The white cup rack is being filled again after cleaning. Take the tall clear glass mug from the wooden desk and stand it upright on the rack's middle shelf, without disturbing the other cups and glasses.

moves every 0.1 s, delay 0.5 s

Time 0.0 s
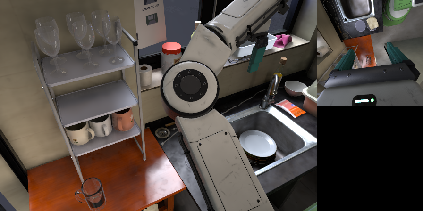C540 R551586395500600500543500410094e507565332

hold
R497501501503501499500
R493503503509503497500
R490505504513505496500
R488505504516507495500
R487506505517507494500
R487506505517506494500
R487506505517506494500
R487506505517506493500
R486507504517506493500
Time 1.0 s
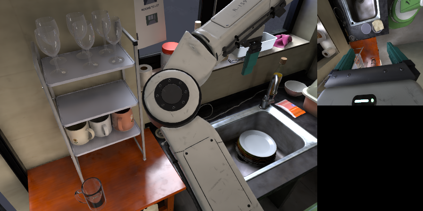C540 R548587397505599514538511408094e499567329

R486507504517506493500
R485507504517506493500e472540483
R485507503516505492500e475545484
R485508503516505491500
R484508503517504491500
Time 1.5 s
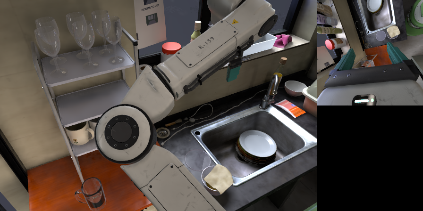C540 R540591399519588543531537412094e479578319

R483508502517503491500
R483509501516503491500
R481510501516502491500
R480511501516501490500
R480511500516501489500
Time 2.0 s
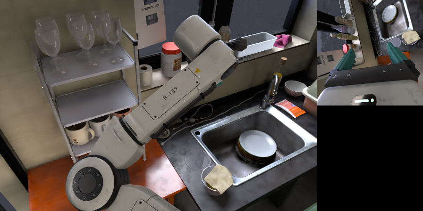C540 R532595401536567565529559424094e465600310

R479512500516500489500
R478513499515499488500
R476514499514498487500
R475514498514497487500
R475515497513495487500
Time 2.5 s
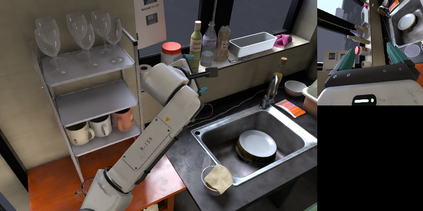C540 R523599402546540579537572442094e459629298

R474516497513494487500
R474516497512494487500
R473517496511493486500
R473518495511492486500
R473519495510491487500
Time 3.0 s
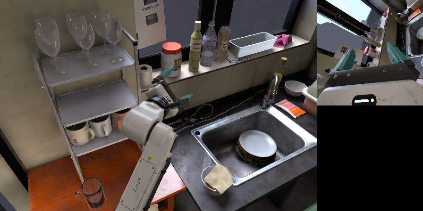C540 R510606401549505587555575464094e466660287

R473519495510491487500
R473519495509490486500
R472520494509490486500
R472521493509489486500
R472523492508489487500
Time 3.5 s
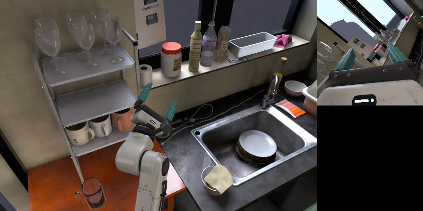C540 R494616398533471590578562491094e483683278

R473524492507488487500
R472525491507488487500
R474527491507488488500
R473528490505487488500
R474530490504487488500e510504492
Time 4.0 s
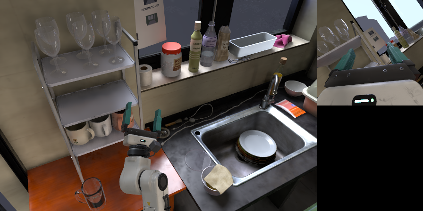C540 R481626395509452587589542514094e501696273

R476533489503486488500e509504492
R473536486502485489500e521507498
R476538487500485489500e530508505
R477538487498485488500e529507504
R478536486496485488500e524505503
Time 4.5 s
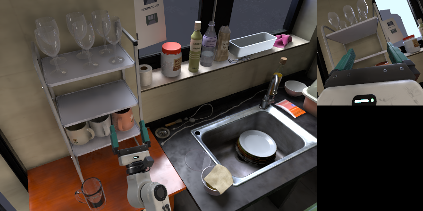C540 R465640390477443579590518539094e513702270

R480535486495486488500e519504502
R482533486494486488500
R484530487493487488500
R485527487493487487500
R486526487492488487500
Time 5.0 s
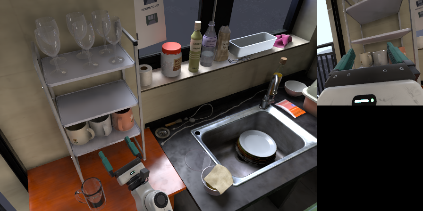C540 R451662382442452566576497565094e524705269

R487524488491489487500
R488522488491490486500
R490520489490491486500
R492519489490493486500
R494517490489494486500
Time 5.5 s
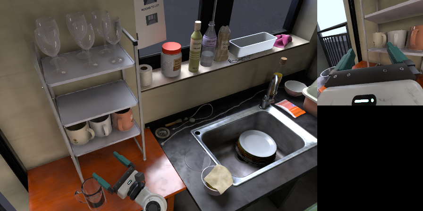C540 R442678375419475553556490582094e530706269

R495514492489496487500
R497511494491498489500
R498508495494499492500
R499503498497499496500
hold
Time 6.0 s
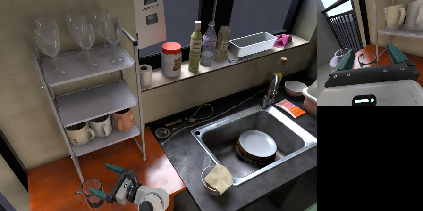C540 R436690368409506540540494592094e525705269

hold
hold
R495509501501500502500
R489520502502500505500
R485527504503500507500
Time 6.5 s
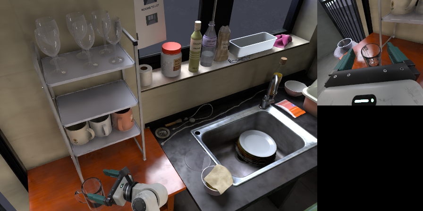C540 R435694366409524535536500593094e518703269

R483530506503500509500
R483528506503500509500
R485522505503500508500
R487516505503500507500
R488513505502501506500
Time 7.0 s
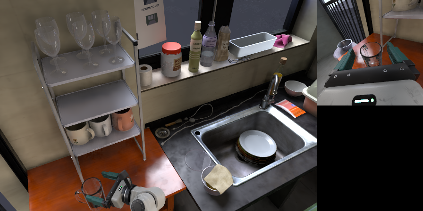C540 R432700367408519535536500593094e519704269

R489509504501500504500
R490504504501500502500
R495501503
hold
hold
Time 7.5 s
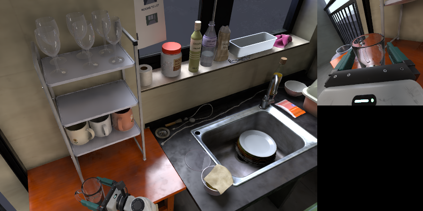C540 R423713370407503536536500593094e516703271

R500500500
R500500500500500500460
R500500500500500500460
R500500500500500500460
hold
R500499500500500500460
R500499500500500500460
R500498500500500500490
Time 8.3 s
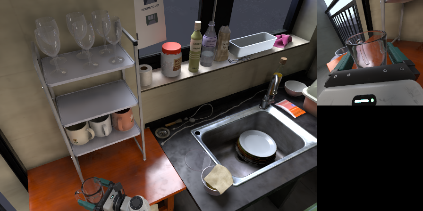C540 R420714371407500536536500593094e511701273

R500494500500500500490
R500487500500500500490
R500481500
R500477499
R500479499
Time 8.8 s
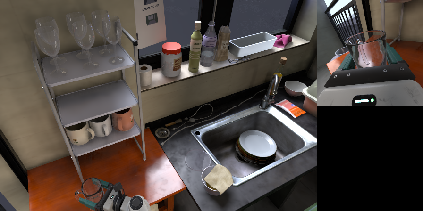C540 R420714371407500536536500593079e511701273

R500484500
R500490500
hold
hold
hold
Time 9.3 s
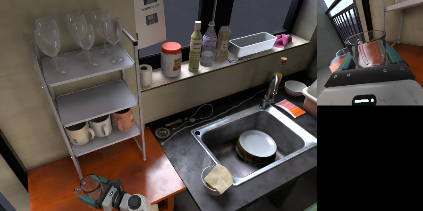C540 R420707371407500536536500593079e511701272

R504488503500501500500
R508475505500503500500
R512463507500507500500
R515455510500510501500
R517450511500511501500
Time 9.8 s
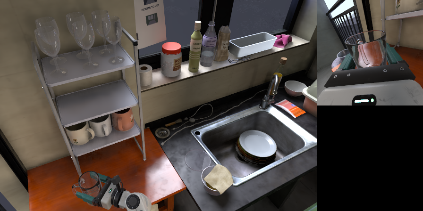C540 R420703371407500536536500593079e511701272

R518448511500512500500
R518448511500512500500
R518447511501512501500
R518447511501512500500
R519447511500512500500
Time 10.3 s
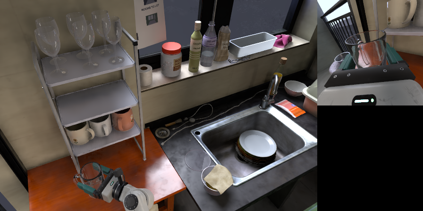C540 R425689374411500545545500589079e509701269

R519447512500512501500
R518448512500512501500
R517449512500512500500
R516450513500511500500
R511452516500507500500e471465517
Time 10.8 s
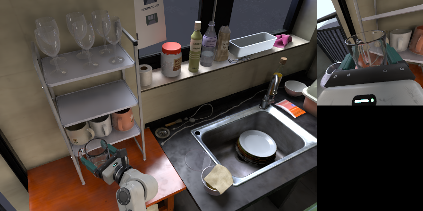C540 R434664379421500561561500579079e495693265

R505456520500504500500e477467524
R495469526
R485481531
R479491534
R477497533
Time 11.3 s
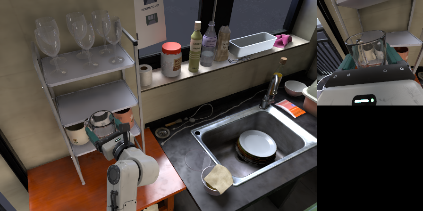C540 R445634386438500578578500562079e474675267

R476500532
R476500531e499486522
R478500529
R481501525
R484501520
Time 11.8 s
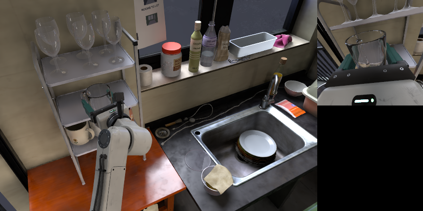C540 R440619401441500580580500559079e465660281

R488503516
R492505510
R495508505
R497508502
R499507500
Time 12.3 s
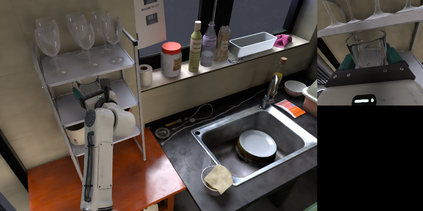C540 R428619418441500580580500559079e464651293

hold
hold
R500500500
hold
R500500500500500500516
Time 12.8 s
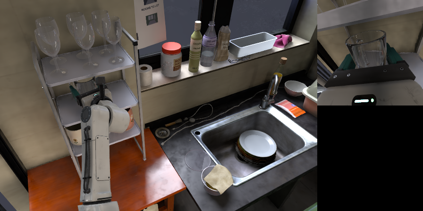C540 R424622423441500580580500559079e465650296

hold
hold
hold
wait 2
R502500499
R507500491
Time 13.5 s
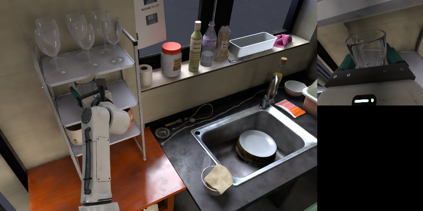C540 R424623423441500580580500559082e465650296

R514499481
R521499471e502520478
R526499465e504523475
R527499462e504522473
R526499464e504519475
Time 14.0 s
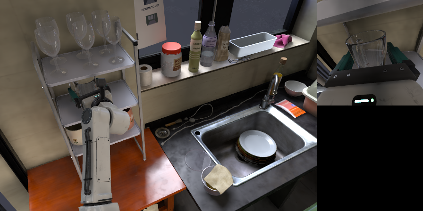C540 R425624422441500580580500559094e465650296

R522499471
R516499480
R508500490
R502500497
hold
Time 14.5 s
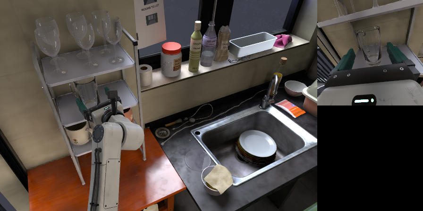C540 R437623405441500580580500559094e466660284

hold
hold
hold
hold
hold
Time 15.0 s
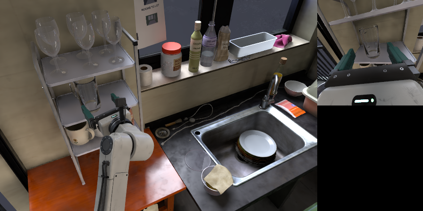C540 R443623397441500580580500559094e467665278

hold
hold
hold
hold
hold
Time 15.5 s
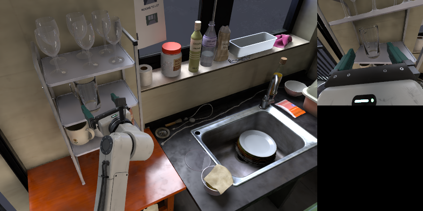C540 R443623398441500580580500559094e467664278

hold
hold
hold
hold
hold
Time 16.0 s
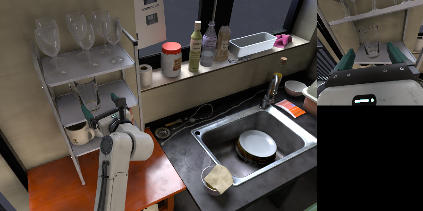C540 R443623398441500580580500559094e467664278

done
